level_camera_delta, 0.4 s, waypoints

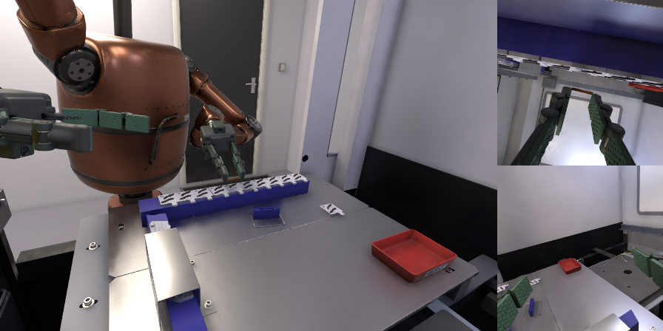R -149 84 312, 100 7 -2, -1 -12 -99, 138. L -27 246 579, 34 29 -89, 94 -6 33, 29. Camera 332, 2 37 93, 100 -6 0

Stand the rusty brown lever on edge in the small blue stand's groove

R500500501 L506492498507529472498
